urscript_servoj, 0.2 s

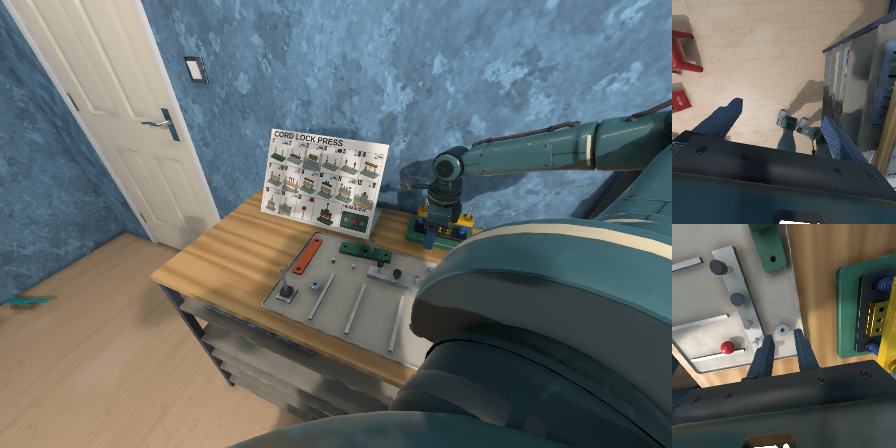R joints 33 110 -57 107 100 -64 -26, 282 -549 936, 0 -1 -100, 43 -90 1, 28. L joints 98 75 -79 129 94 -99 64, 365 301 1076, 17 3 -99, 17 -99 0, 110. Torso joints 416. Base. Head -42 38. Camera 93 -58 1356, 58 -53 -62, -67 -74 0
servoj([0.5709, 1.9196, -0.9997, 1.8622, 1.7527, -1.1125, -0.4528]) # right
rq_move(190) # right
servoj([1.7031, 1.3055, -1.3725, 2.2437, 1.6457, -1.7280, 1.1083]) # left
rq_move(1) # left
set_torso([0.416])
set_base([0.000, 0.000, 0.0000])
set_head([-0.7335, 0.6657])

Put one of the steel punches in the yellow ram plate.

servoj([0.5629, 1.9612, -1.0205, 2.0145, 1.7135, -1.0616, -0.3308]) # right
set_base([0.000, 0.000, -0.0003])
set_head([-0.7321, 0.6657])
